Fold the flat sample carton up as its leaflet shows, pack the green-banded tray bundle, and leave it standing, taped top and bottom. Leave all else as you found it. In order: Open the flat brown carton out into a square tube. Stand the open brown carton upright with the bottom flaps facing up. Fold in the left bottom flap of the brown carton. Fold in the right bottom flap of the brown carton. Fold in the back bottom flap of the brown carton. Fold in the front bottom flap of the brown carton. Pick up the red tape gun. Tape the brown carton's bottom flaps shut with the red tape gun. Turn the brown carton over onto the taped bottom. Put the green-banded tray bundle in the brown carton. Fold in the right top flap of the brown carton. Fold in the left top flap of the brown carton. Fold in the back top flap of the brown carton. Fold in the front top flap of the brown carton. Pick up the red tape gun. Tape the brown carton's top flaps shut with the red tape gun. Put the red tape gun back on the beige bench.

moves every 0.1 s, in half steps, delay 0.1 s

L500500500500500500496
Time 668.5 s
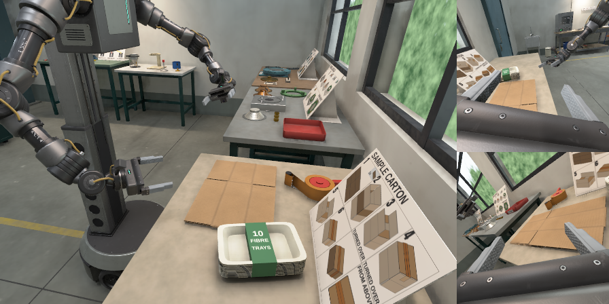C527 R449615436589507545541531414110e347556422 L486580527479507403409534522110e458534633

R514506508498500510500 L502516522507498503500
R537516521493500523481 L503538557517496505481
R553520529489500534500 L507558586527492508500
R555520534487500538477 L508562595531490510485
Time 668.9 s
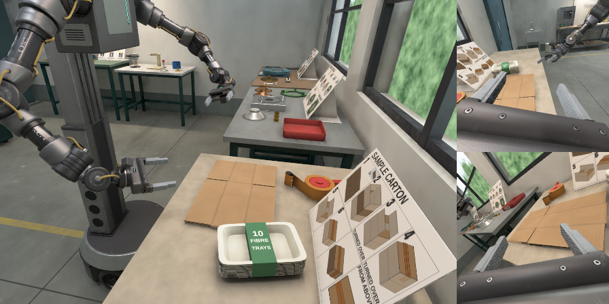C527 R455617439587519545537533413091e350554420 L486586536481516403407529523091e458532639

R551516535488502541500 L505564597531490510500
R546516535488502541477 L501562597531492508486
R540516535487504540500 L497560595531492508500
R537512538485504539476 L498560600533490509486
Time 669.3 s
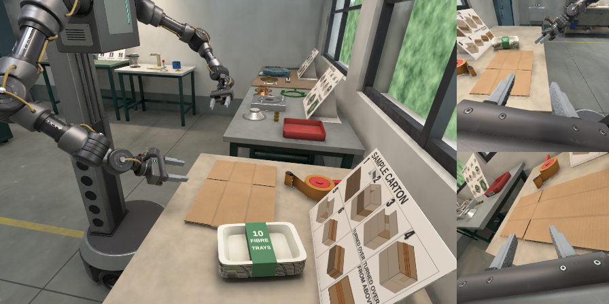C527 R465621445579545541527535410054e358552416 L487599555486535407404519522063e457527649

R531510542485506539500 L497560602533490509500
R526504542485506539475 L498558604533490509500
R522502543483508538500 L496556604533490509500
R518498541481510538479 L495554606533490509500
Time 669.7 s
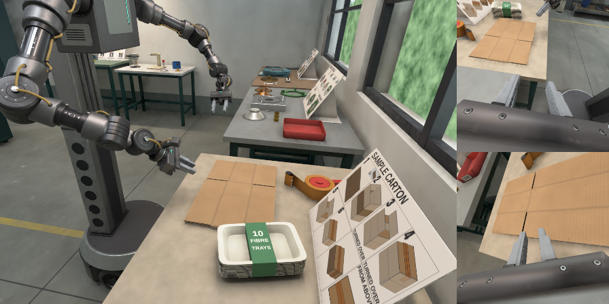C527 R470622454566568532514531406015e368552416 L487610575490554416402509518049e455523657

R514498542480510535500 L494550603533488509500
R509496542481512533500 L492550604533488509500
R502496544479512533500 L494538581526492506500
R494494547475514531500 L497520542514496503500
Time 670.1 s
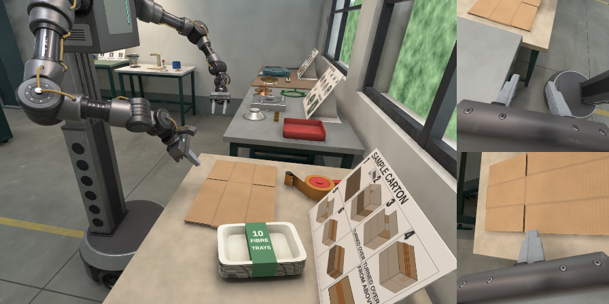C527 R472622462550585517501520402000e381554420 L485619594492570429401501511049e453519663

R489494549473514530500 L500506511
R485496550472514528500
R489496539477512521500
hold
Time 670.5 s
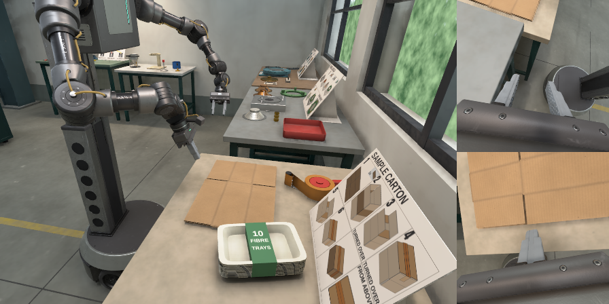C527 R470620471536593498490502401000e397558431 L486620596492571430401500511049e453519663

hold
hold
hold
hold
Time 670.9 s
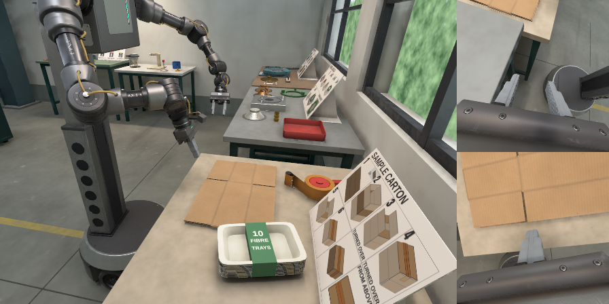C527 R470620471534594496489500401000e399558432 L485620596492571430401500511049e453519663

hold
hold
R499500502
hold
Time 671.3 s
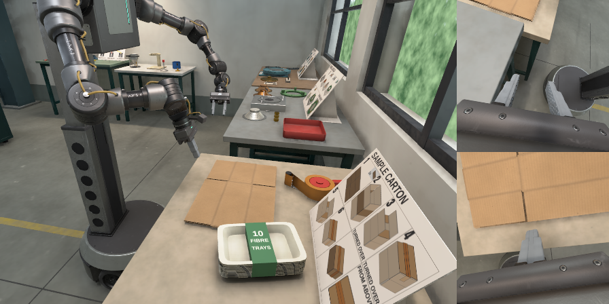C527 R470620472534594496489500401000e399558433 L486620596492571430401500511049e453519663

hold
hold
hold
B500500499
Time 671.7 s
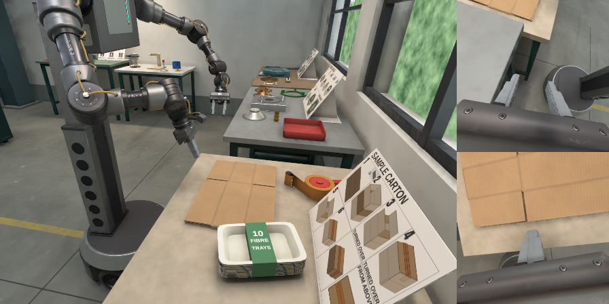C527 R470621472534594496489500401000e399558433 L486620596492571430401500511049e453519663

B500500495
B500500486
B500500475
R499500497 B500500466
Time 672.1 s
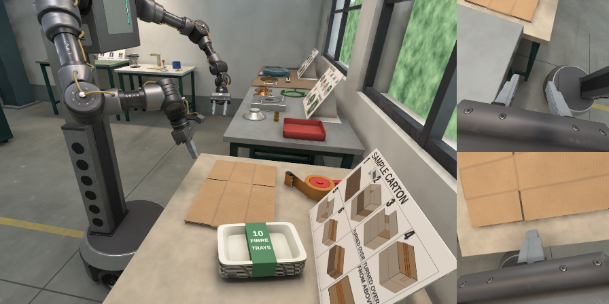C527 R467620468534594495485500401000e394558431 L487620591490571430401500515049e457519659

L500498496 B500500458
R499500497 B500500449
B500500441
L501500498 B500500435
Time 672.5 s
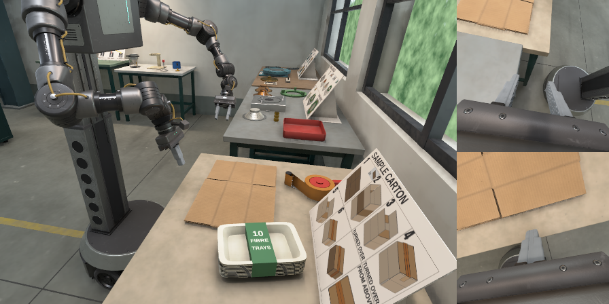C527 R453620452532594490471500404000e376558426 L491620571480571432404500529049e472519643

R498500499 B500500430
B500500425
R498500499 B500500420
Re498506506 B500500418
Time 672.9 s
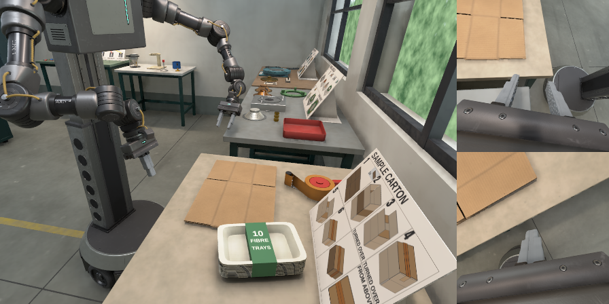C527 R429621432530594483450500413000e348558424 L492620540465571439413500549049e489519614

R498500499 L498500499 B500500418
B500500416
B500500417
B500500420
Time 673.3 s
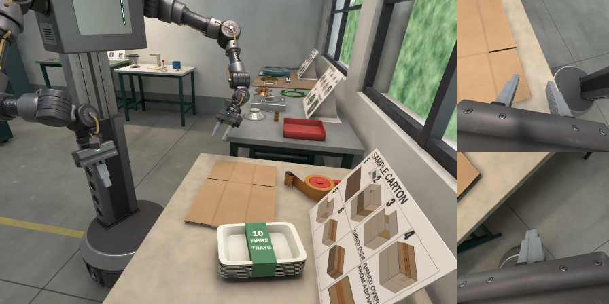C527 R397621418525594477431500428000e317559430 L485620507451571449427500569049e500519580

B500500423
B500500428
B500500433
B500500441
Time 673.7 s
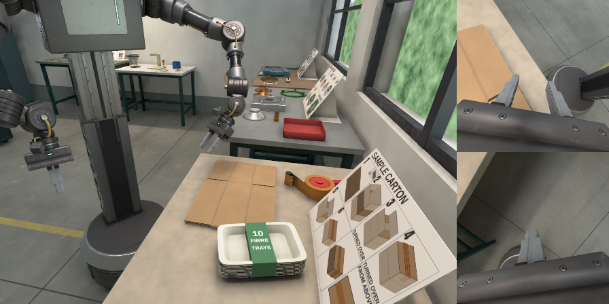C527 R367621412519594472417500444000e292559441 L472620480442571461444500583049e503519548

L501498503 B500500447
R502498501 B500500456
B500500464
B500500473
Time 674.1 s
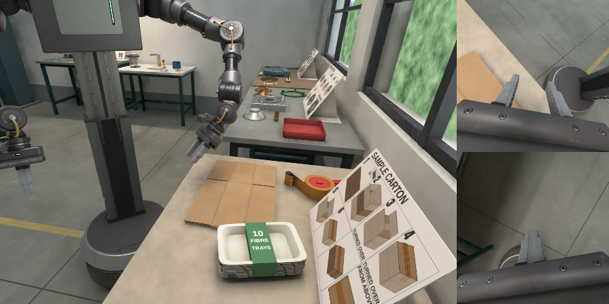C527 R348620411515594470410500456000e278559451 L461620464437571469456500590049e501519528

R502500501 L502500501 B500500483
R504500501 L503500503 B500500493
B506500499
B516500501
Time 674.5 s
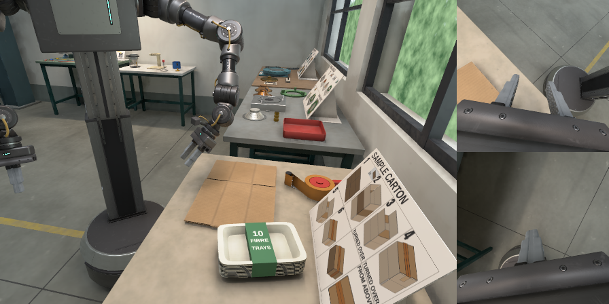C527 R344620411514594469409500459000e275559452 L459620461436571471459500591049e501519522

R501502496 B529500501
B540500500
B550500500
B557500501
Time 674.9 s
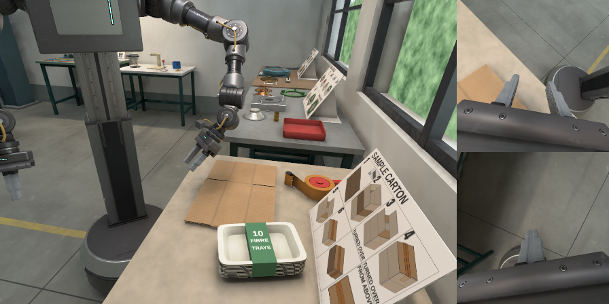C527 R351620397514594469409500459000e282559438 L466620446436571471459500591049e507519508

B563500501
B565500500
B566500500
B562500501
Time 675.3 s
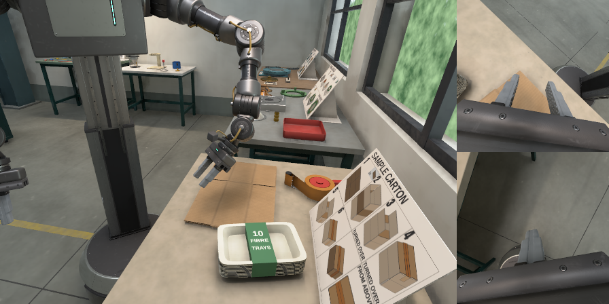C527 R363620372514594469409500459000e294559413 L478620422436571471459500591049e519519484

B558500501
B551500500
L499498504 B541500500
B529500500
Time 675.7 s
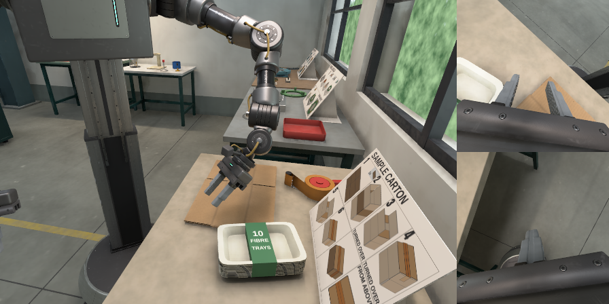C527 R373621351514594469409500459000e303559393 L488621402436571471458500591049e528519464

B516500500
B505500502
B500500508
B499500518
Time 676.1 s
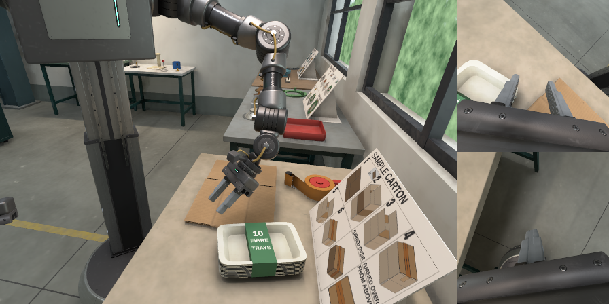C527 R376621348514594469409500458000e306559389 L490620399436571470458500591049e530519462

B499500530
R505500498 L504502500 B500500540
B500500548
B500500556
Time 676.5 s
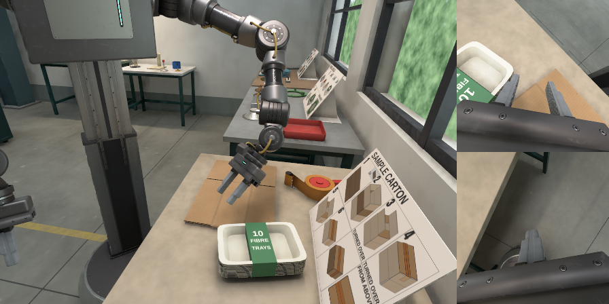C527 R391621348518594471414500448000e317559381 L499620411440571463448500585049e532519478

L500498504 B500500564
R499500502 B500500571
R502500501 B500500575
B500500579
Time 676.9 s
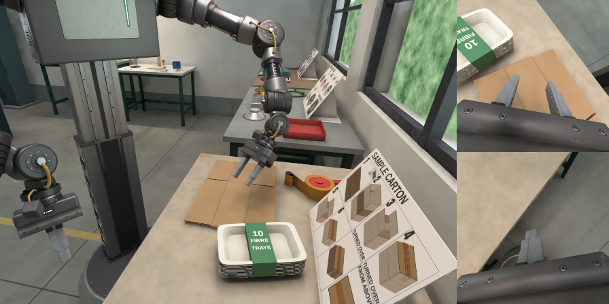C527 R420621353523594475427500432000e341559370 L512620437449571452432500573049e532519509

B500500580
B500500582
B500500583
L499500502 B500500579
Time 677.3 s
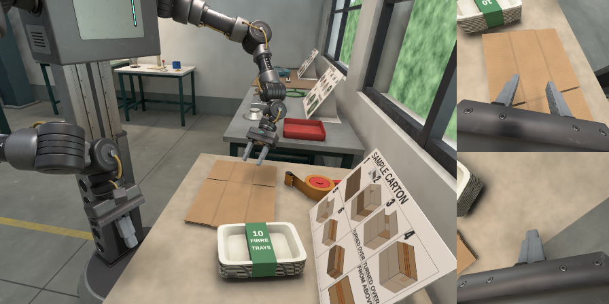C527 R452620365528594481445500416000e371559363 L521620469461571441416500555049e523519544

B500500576
R500500500 B500500572
B500500567
B500500558
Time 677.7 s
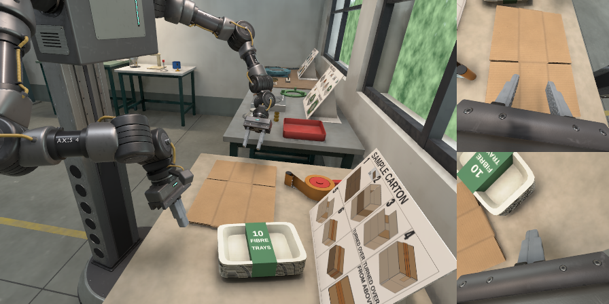C527 R476620383532594488464500407000e398559363 L522620499475571434407500536049e508519572

R498500499 B500500551
L499500497 B500500542
R497500497 B500500533
B500500523
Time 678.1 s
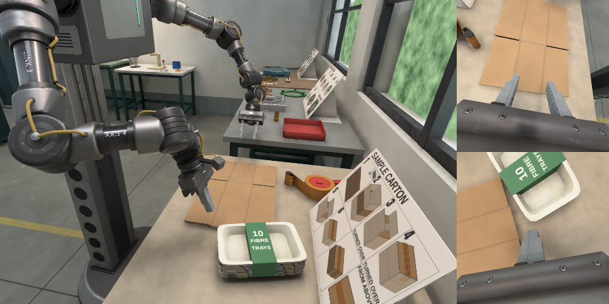C527 R489620396533594492477500403000e414559366 L520620517484571431403500523049e496519587

L501498498 B500500512
R499500497 L501498496
hold
hold
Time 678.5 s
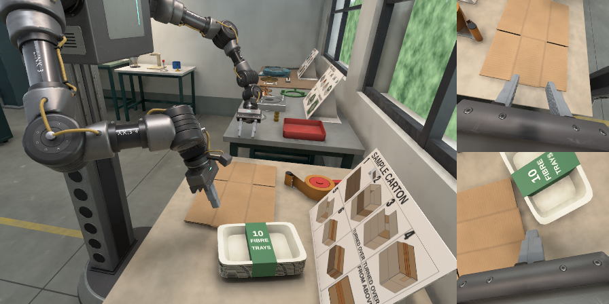C527 R491620398533594493479500402000e417559366 L519620519485571431402500521049e494519589

hold
hold
R500522504 L501522503511500498500
R501544509 L500546504524500494500
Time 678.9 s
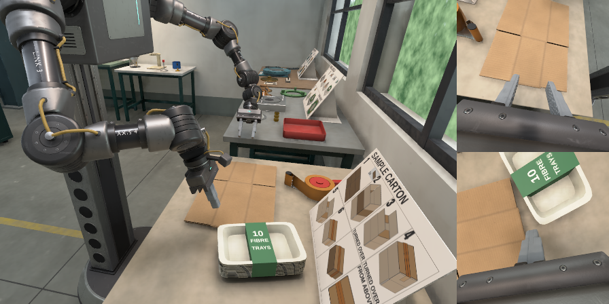C527 R491621398533594493479500402000e416559366 L519621520486572432402500521049e494519589

R502562511500498500500 L499560502533498493500e509516465
R505564508 L499562502533498493500e508522462
R505572508 L497570497526498495500
R503578508 L496576494516500498500
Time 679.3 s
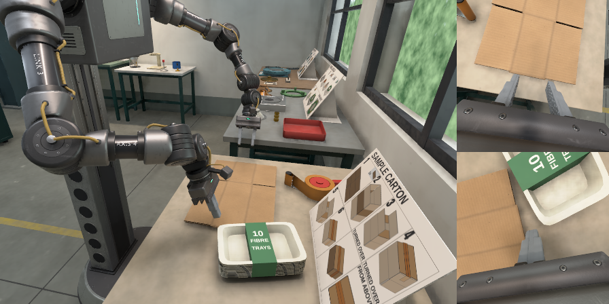C527 R492634400533594493480500402000e414562368 L519634520489585448402500520049e496523581

R502576507 L495574492509500499500
R500568504 L496566494
R502550507 L497548492
R502534507 L497530492
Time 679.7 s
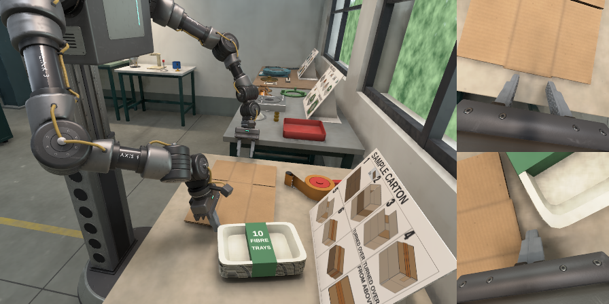C527 R492648401533594493480500402000e414564371 L518647518489587451402499520049e494533572

R501516513 L498514489
R502506518 L499506485
R505500521 L501502487
R504500519
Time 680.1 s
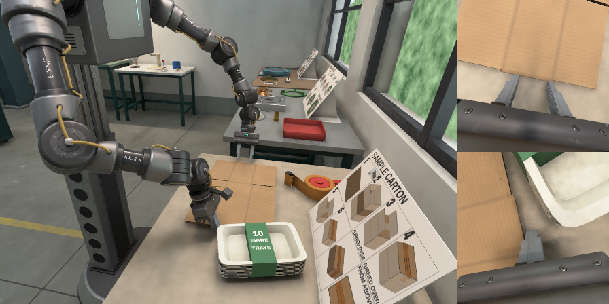C527 R493650404533594493480500402000e415565374 L518648516490587451402500520049e493535570

R504498517
R504496519
R505490521
R504488523
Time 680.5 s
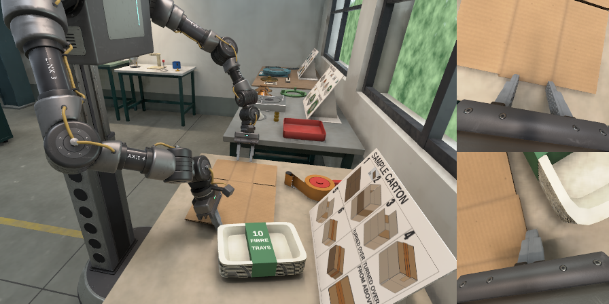C527 R493649407533594493480500402000e417565375 L518649516490587451402500520049e493535569

R504484523
R504482527
R507480533
R508476535
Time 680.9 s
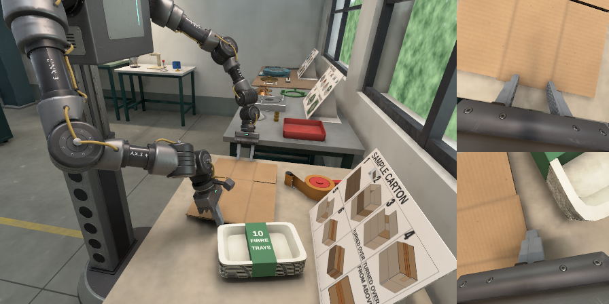C527 R494646410533594491479498402000e417566377 L519648517490587453402500520049e494534570

R507460531e497506514
R505442526e494506510 L495504485
R503430514e494508510 L492506486493500502500
R503424508 L495508485491500501500
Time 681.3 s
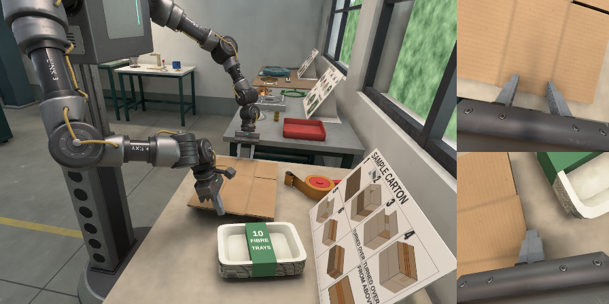C527 R494636413533594492479499402000e417567379 L519648517490587451402500520049e493534570

R509424510 L495508481486500503500
R514432514 L494510476484500502500
R514452518 L492510477486500503500
R514472520 L492510477489502502500
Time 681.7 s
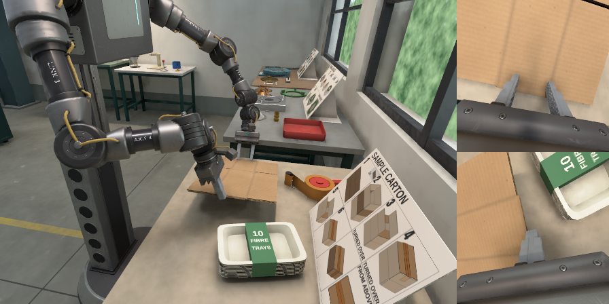C527 R496623414534594492479499402000e420569385 L519647516489583445402500519049e492536571

R512486520 L492512476
R513488522 L492512476493502502500
R511488526504498501500 L491512473490500503500
R523482539507496498500e535488509
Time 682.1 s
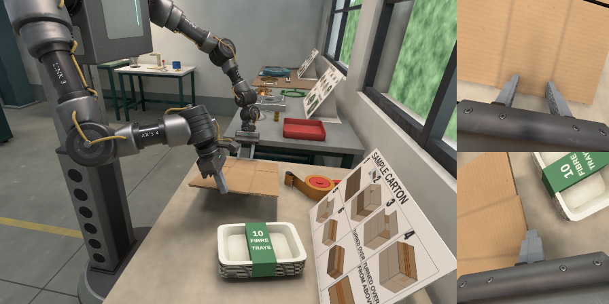C527 R497620415533594491479498402000e424569389 L519647515489582443402500520049e492537571

R531476553508494497500e566450462 L490514475490500503500
R519486546508498501500e589410421 L490514475490502503500
R507496543508500507500e595404438 L490518470488502504500
R511490560510502513500e599416483 L488520465483502504500
